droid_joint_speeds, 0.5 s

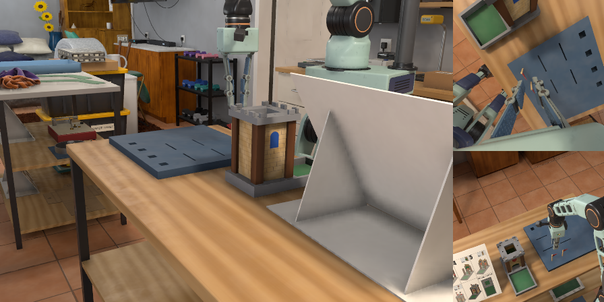R joints 16 22 3 117 0 40 -73, 440 -97 976, 0 2 -100, 85 -52 -1, 22. Torso joints 406. Base. Camera 1335 655 1183, -72 -63 -29, -66 75 1

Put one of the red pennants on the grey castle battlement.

[0.25, 0.10, 0.08, 0.13, -0.07, -0.22, -0.61, 0.84, 0.000, 0.000, 0.000, 0.000]
